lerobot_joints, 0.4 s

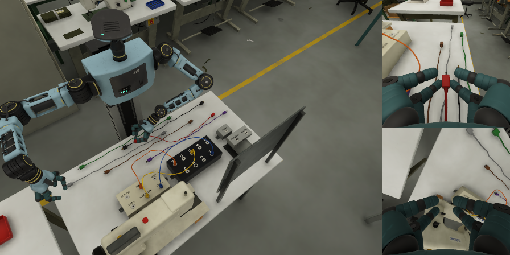R joints 94 101 -83 98 100 -89 -127, 390 -521 297, 21 15 -97, -57 82 0, 20, tips 19 -19 109, 19 18 108, -19 21 131, -19 -21 131. L joints 56 38 -113 125 1 -19 135, 239 -94 98, 6 -86 -50, -100 -7 -1, 24, tips 19 20 109, 19 -20 109, -19 -14 129, -19 13 129. Torso joints 762. Base. Camera 959 -329 1306, -41 38 -83, 61 79 6
{"right_j1.pos": 93.7, "right_j2.pos": 101.2, "right_j3.pos": -82.5, "right_j4.pos": 98.4, "right_j5.pos": 100.1, "right_j6.pos": -88.9, "right_j7.pos": -126.8, "right_grip.pos": 18, "right_thumb_x.pos": 18.6, "right_thumb_y.pos": -18.7, "right_thumb_z.pos": 108.8, "right_index_x.pos": 18.6, "right_index_y.pos": 17.5, "right_index_z.pos": 107.7, "right_middle_x.pos": -18.6, "right_middle_y.pos": 20.9, "right_middle_z.pos": 131.1, "right_ring_x.pos": -18.6, "right_ring_y.pos": -21.3, "right_ring_z.pos": 131.1, "left_j1.pos": 56.2, "left_j2.pos": 37.7, "left_j3.pos": -113.0, "left_j4.pos": 125.0, "left_j5.pos": 1.1, "left_j6.pos": -19.4, "left_j7.pos": 135.0, "left_grip.pos": 21, "left_thumb_x.pos": 18.6, "left_thumb_y.pos": 19.8, "left_thumb_z.pos": 109.1, "left_index_x.pos": 18.6, "left_index_y.pos": -20.1, "left_index_z.pos": 109.3, "left_middle_x.pos": -18.6, "left_middle_y.pos": -13.9, "left_middle_z.pos": 129.2, "left_ring_x.pos": -18.6, "left_ring_y.pos": 13.0, "left_ring_z.pos": 129.3, "t1.pos": 761.7, "forward.pos": 0.0, "left.pos": 0.0, "turn_left.pos": 0.0}

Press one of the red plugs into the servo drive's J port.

{"right_j1.pos": 93.7, "right_j2.pos": 101.2, "right_j3.pos": -82.5, "right_j4.pos": 98.4, "right_j5.pos": 100.0, "right_j6.pos": -88.9, "right_j7.pos": -126.8, "right_grip.pos": 19, "right_thumb_x.pos": 18.6, "right_thumb_y.pos": -18.8, "right_thumb_z.pos": 108.8, "right_index_x.pos": 18.6, "right_index_y.pos": 17.5, "right_index_z.pos": 108.5, "right_middle_x.pos": -18.6, "right_middle_y.pos": 20.9, "right_middle_z.pos": 131.2, "right_ring_x.pos": -18.6, "right_ring_y.pos": -21.4, "right_ring_z.pos": 131.0, "left_j1.pos": 63.0, "left_j2.pos": 44.3, "left_j3.pos": -115.6, "left_j4.pos": 130.6, "left_j5.pos": 5.1, "left_j6.pos": -16.8, "left_j7.pos": 133.7, "left_grip.pos": 21, "left_thumb_x.pos": 18.6, "left_thumb_y.pos": 19.9, "left_thumb_z.pos": 109.2, "left_index_x.pos": 18.6, "left_index_y.pos": -19.7, "left_index_z.pos": 109.3, "left_middle_x.pos": -18.6, "left_middle_y.pos": 1.7, "left_middle_z.pos": 122.5, "left_ring_x.pos": -18.6, "left_ring_y.pos": -2.4, "left_ring_z.pos": 122.5, "t1.pos": 761.6, "forward.pos": -0.1, "left.pos": 0.1, "turn_left.pos": 0.0}
